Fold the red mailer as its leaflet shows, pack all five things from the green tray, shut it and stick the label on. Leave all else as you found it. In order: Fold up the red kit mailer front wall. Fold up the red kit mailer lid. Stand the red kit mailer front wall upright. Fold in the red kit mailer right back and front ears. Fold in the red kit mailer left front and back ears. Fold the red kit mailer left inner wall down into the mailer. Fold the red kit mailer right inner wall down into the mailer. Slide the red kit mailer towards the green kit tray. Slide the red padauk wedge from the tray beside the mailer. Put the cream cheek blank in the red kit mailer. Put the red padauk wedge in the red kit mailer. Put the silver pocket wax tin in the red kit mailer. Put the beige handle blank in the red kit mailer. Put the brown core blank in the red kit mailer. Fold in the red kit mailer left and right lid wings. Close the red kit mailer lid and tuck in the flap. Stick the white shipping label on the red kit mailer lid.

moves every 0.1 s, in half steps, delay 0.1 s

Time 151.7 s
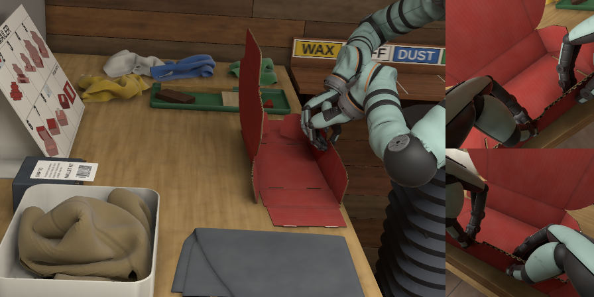C524 R569650618509586450401506492003t513532605i518547605m503547606e614608710 L568650597504597525600494506000t514481604i516473598m504471600e591617513

R501500498i500496500 Lt500501500i500499500m500499500
R500502497t500506498i499497499m500497499 Lt500501500i500499501m500498500
R500502497t502519493i499492496m500494497 L504502495t500501500i500498501m500497500
R501502498t503529486i499486492m500491495 L511498486t500501500i500498501m500497501
R501504498t504531484i499484492m501490495 L520498473502500501500t500504500i501495500m500491502
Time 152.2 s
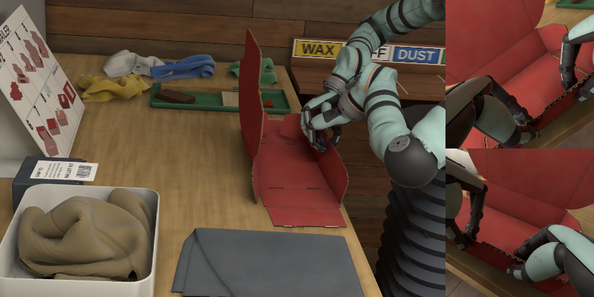C524 R569651618509586450401506492000t513533604i517543604m503545605e614608710 L568650597504597525600494506002t513484604i516471600m504469599e592617513

R500504497i500486492m501491495 L521500456506500502500t500507500i500475502m500481504
R498506499 L517502440509498504500t500509500i496464499m500471505
R501506498 L511500436512498504500t499504500i495466498m499479503
L506498435512498504500t499500500i499485502m499487501
L506500435511498506500t500497500i502500503e536468422
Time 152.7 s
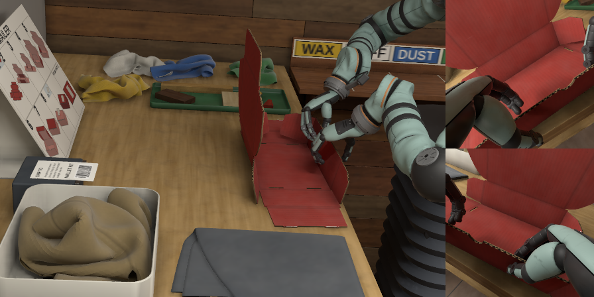C524 R569651618509586450400505492000t512534604i516543604m504545605e615608710 L572650583501595533600497507043t513492604i515433601m504440605e599616498

L507500438511498506500t500496500
L507500438510498503500t500495500i502504501
L505502436509500504500t500495500
L500506437508500503500
L494506441
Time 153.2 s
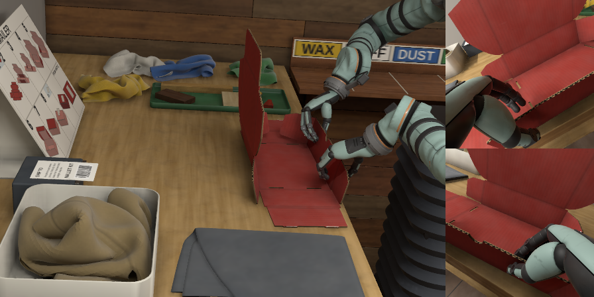C524 R569651618509586450400505492000t512534604i516543604m504545604e614609710 L573651566496591541600501508036t513486604i518437605m504437605e611606478

L492504454502498501500e521460468
L494504471
L498502486500500500500
hold
hold
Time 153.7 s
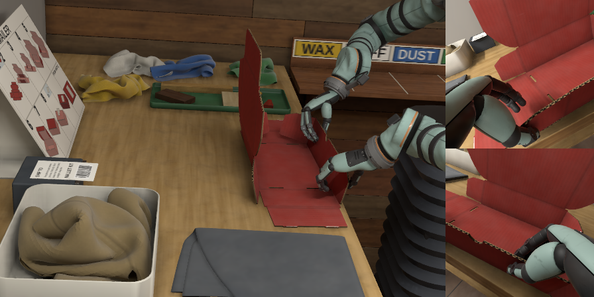C524 R569651618509586450400505492000t512534604i516543604m503545604e614609710 L572653557495590543600501509035t513485604i518437605m504437605e617597470

L500498500
hold
R500508500
L500498500
R501508498 L494498498
L487496498502502501500
L483496500503506500500
L479494502506508499500
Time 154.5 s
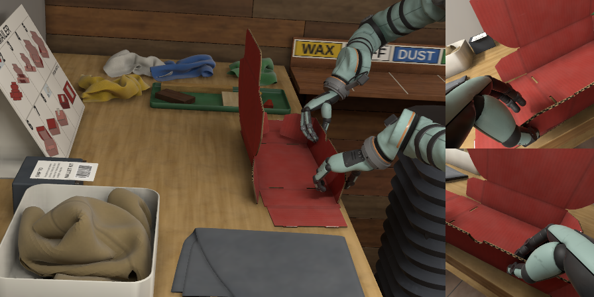C524 R569651618509586450400505492000t512534604i516543603m503545604e614609710 L570653557496590543600501508035t513485604i518437605m504437605e617596470

L476494502506510499500
L476494502506510499500
L478494503506508499500
L478494506506508499500
L478494509506510499500
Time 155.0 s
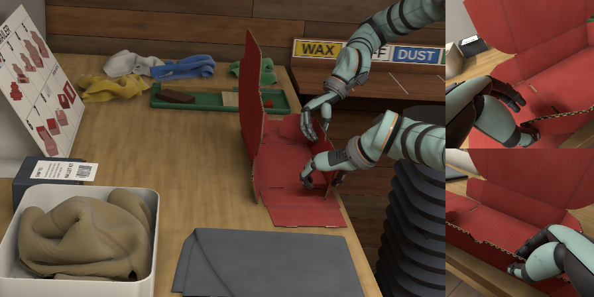C524 R569651618509586450400505492000t512534604i516543604m503545604e614609710 L563652558501588548600500499036t513486604i518437605m504437605e614592470

L479496512506510499500
L480496513506510499500t499498500
L482494514506510499500t499497500
L482494517504512498500
Rt503530483i500486493m500491496 L484496518504514498500
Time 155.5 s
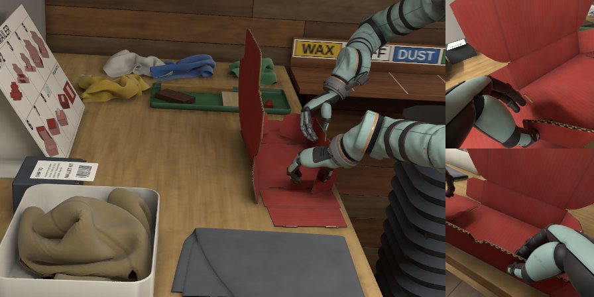C524 R569651618509586450400505492000t512534604i516543604m503545604e614609710 L558651561507585552599499489036t512486604i518437605m504437605e609590472

L486496519504514498500t501497500
L487494520503514500500
L492494521501514498500
L493496522501514498500
L493498522501514498500e468482519
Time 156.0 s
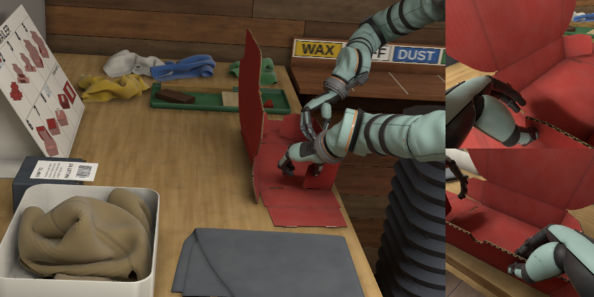C524 R569651618509586450400505492000t512534604i517543604m502546605e614609710 L555650567515584553597498475034t512484605i518437605m504437605e601587475

L495498524501512498500
L496498525501512498500t502499500
L499498524501514498500
L502498524501514498500t502500500
L502498524501514498500
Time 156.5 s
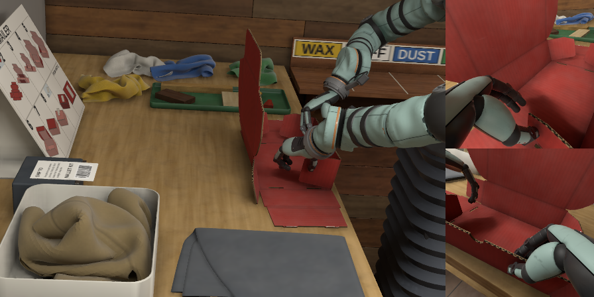C524 R569651618509586450400505492000t512534604i517543604m502546605e614609710 L554651573523583551593497463034t513483605i518437605m504437605e593583481

L502500524501514498500
L503500522501514498500
L508498523501514498500t501500500
L509498522501512498500
L508500516500510500500t500501500
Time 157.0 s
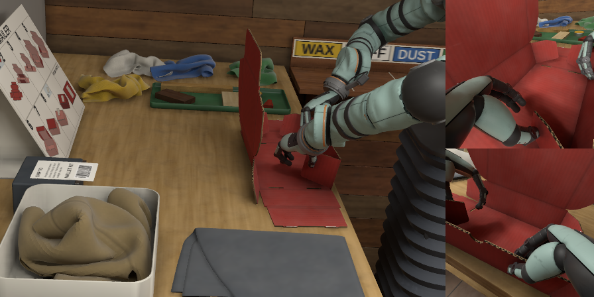C524 R569651618509586450400505492000t512534604i517543604m502546605e614609710 L555651579531581549587496451034t513484604i518437605m504437605e586577487

L504498511498506499500
hold
hold
hold
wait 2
L504498501
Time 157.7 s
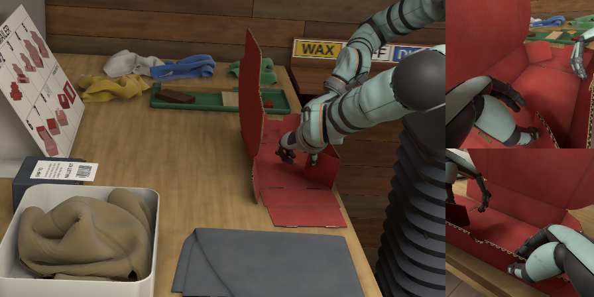C524 R569651618509586450400505492000t512534604i517543604m502546605e614609710 L556651581534581547585495448035t513484604i518437605m504437605e583575491

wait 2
Lt501501500
Ri499487494
L501498498t501504500i500497500m500496500
L499498484503492500500t501506500i500495500m500495500
Ri496490495 L498496463506484499500t501507500
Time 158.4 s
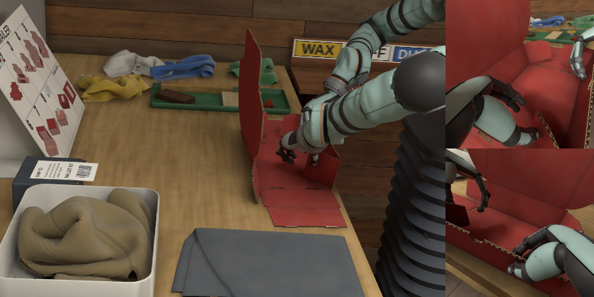C524 R569651618509586450400505492000t513534604i521543604m502546605e614609710 L556651581534581547585495448036t513485604i518436605m504436605e583575490

L499496444508476499500
L500498433511470498500
Ri496488494m502490495 L502500427511466498500t500500501
L504504425511466498500t499498500
L502506427511468498500
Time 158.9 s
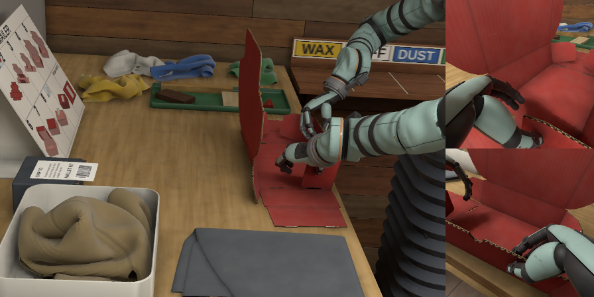C524 R569651618509586450400505492000t513534604i521543604m502546605e615609710 L555651567522577560595497469047t514492605i518432605m503432605e600583476

L498506429511468498500
L485506436510470497500t500499500
L469508444508474499500
L454508458507478500500
L442506471506484499500
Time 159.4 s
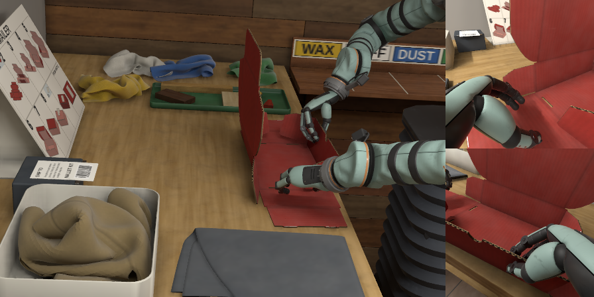C524 R569651618509586450400505492000t514534604i523542604m502546605e614609710 L551652549505571571600497496045t513489605i518432605m503432605e616589468

R501504498 L436508482504486498500
R501500498i494487494m502489495 L439510492503488500500
R502498497 L453514520502492501500
R502496497 L469516544500494500500
R502494501i500484492 L486512545
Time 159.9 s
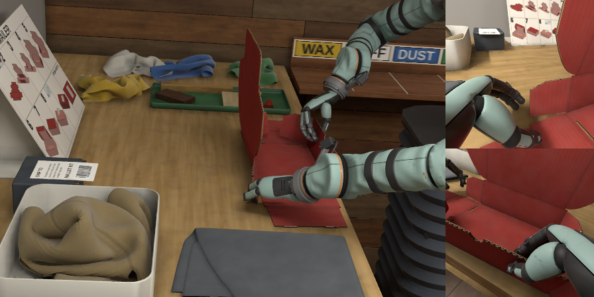C524 R569651618509586450400506492000t513535604i518544605m503546605e614609710 L536655545497568574600496507044t513489605i518432605m503432605e609593473

R502494501 L498506533
L502502517
R503496500
hold
hold
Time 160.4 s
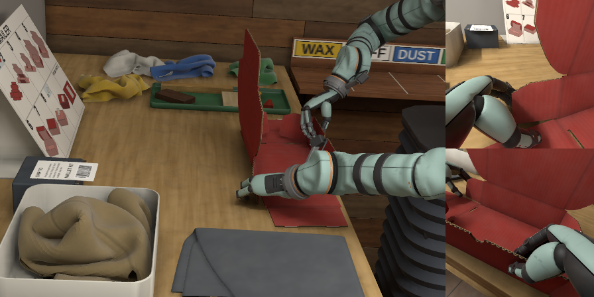C524 R569650618509586450400506492000t512535604i518544605m504546605e614608710 L533658554496568573599495509044t513489605i518432605m503432605e608600477

hold
hold
Rt505529484
R503498502
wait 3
R503496500500498500500 L510496500500498500500
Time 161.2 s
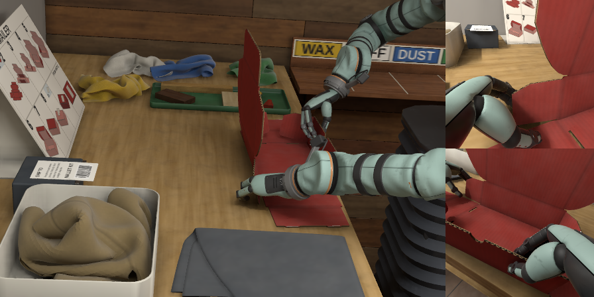C524 R569650618509586450400506492000t512535604i518544605m504546605e614608710 L533658554496568573599495509044t513489605i518432605m503432605e608600477

R506496499500496500500 L518496499500496500500e516508495
R507496500500494500500 L521498496500494500500
R507496500500494500500 L521496496
R506498499500494500500 L521498496502496501500
R504498501500494500500 L521498496502494501500
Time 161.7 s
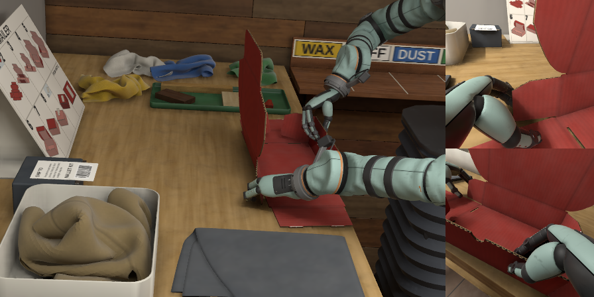C524 R570650618511586451401506488000t512535604i518544605m504546605e614607711 L537658553494568573599495513044t513489605i518432605m503432605e613602475

R504498501500494500500 L521498496500494500500
R507496500500494500500 L522496494500494500500
R507496500500494500500 L524496495500494500500
R507498500e492488504 L522498497500494500500
R504498501500496500500 L520498497
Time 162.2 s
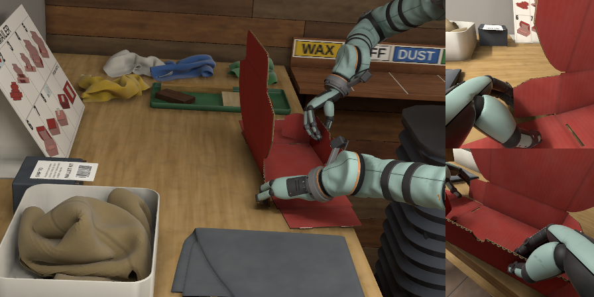C524 R571650618513586451402506483000t512535604i518544605m504546605e614605712 L542658551490568573598495518044t513489605i518432605m503432605e621606474

R504498501500494500500t506528484 L518498496500496500500
hold
hold
R502500501 L503498500
R502504501
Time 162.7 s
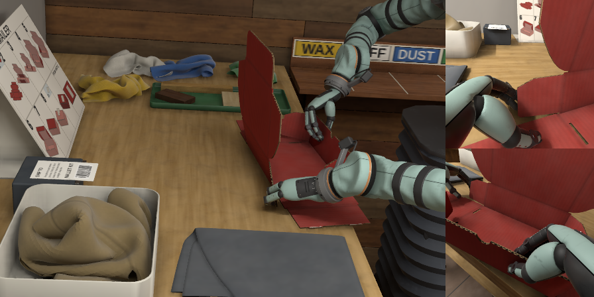C524 R571650618515586452402505480000t512535604i518544605m504546605e613604713 L546658550487568572598495521044t513489605i518432605m503432605e625608473

R503506500
R503506500
R502506501
R502508501
hold
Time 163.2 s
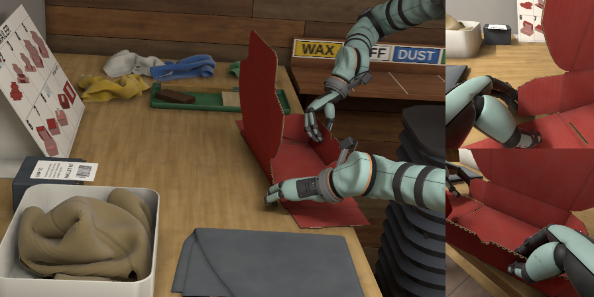C524 R571651618514586452402505480000t512535604i518544605m504546605e613604712 L546658550487568572598495521044t513489605i518432605m503432605e625608473

hold
L497498508
L493498512
L499498512
Rt506529484 L507496508
